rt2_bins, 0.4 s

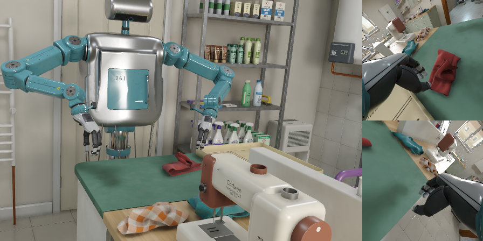R 465 -251 982, 0 0 -100, 96 29 0, 36, tips 15 22 124, 21 72 126, 4 72 126. L 408 239 955, -2 -21 -98, -90 43 -7, 20, tips 15 -29 125, 21 -64 126, 4 -65 126. Base. Camera 1821 -576 1417, -87 44 -21, 44 90 7

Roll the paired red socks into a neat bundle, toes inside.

0 128 128 128 128 128 128 161 128 128 128 128 128 128 128 128 128 127 128 123 156 123 86 201 128 128 128 128 128 128 128 128 128 128 128 128
